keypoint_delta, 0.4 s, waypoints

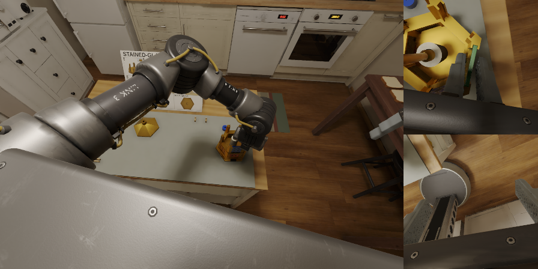R 455 318 176, 0 100 0, 97 0 -26, 110. L 194 617 331, 20 91 36, 87 0 -49, 15. Base. Head 15 59. Camera 750, 0 86 51, 100 0 0

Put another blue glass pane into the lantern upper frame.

R499499499500501500500501500 L499499500 B500500500 E499500
